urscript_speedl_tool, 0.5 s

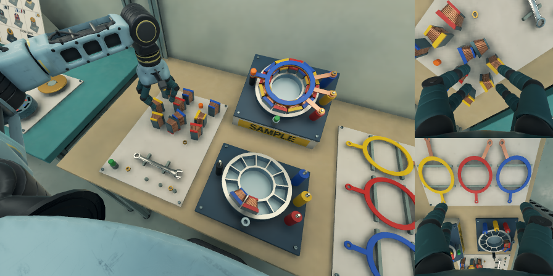R 450 313 136, 0 100 0, -38 0 -93, 112, tips 19 -66 131, 19 66 131, -19 66 131, -19 -66 131. L -147 436 440, 0 100 0, -89 0 -46, 42, tips 19 29 131, 19 -29 131, -19 -29 131, -19 29 131. Base. Camera 1444, 0 83 55, 100 0 0

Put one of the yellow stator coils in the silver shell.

speedl(in_tool([-0.001, 0.000, 0.000, 0.00, 0.00, 0.00]), a=5) # right
rq_move(0) # right
set_thumb([0.000, 0.000, 0.000]) # right
set_index([0.000, 0.000, 0.000]) # right
set_middle([0.000, 0.000, 0.000]) # right
set_ring([0.000, 0.000, 0.000]) # right
speedl(in_tool([-0.104, 0.018, 0.018, 0.01, 0.00, -0.62]), a=5) # left
rq_move(158) # left
set_thumb([0.000, 0.000, 0.000]) # left
set_index([0.000, 0.000, 0.000]) # left
set_middle([0.000, 0.000, 0.000]) # left
set_ring([0.000, 0.000, 0.000]) # left
set_base([0.000, 0.000, 0.000])
